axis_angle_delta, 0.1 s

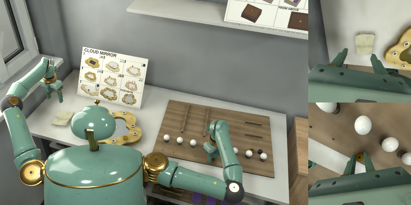R 309 -537 26, 0 0 -100, 45 -89 0, 25. L 674 269 141, 0 -1 -100, -46 -89 0, 70. Base. Camera -585 -162 1163, 76 -7 -65, -7 -100 2

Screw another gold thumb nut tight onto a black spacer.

right position: 0.0 0.0 0.1; gripper: 0.0
left position: 0.0 0.0 0.0
base: 0.0 0.0 0.0
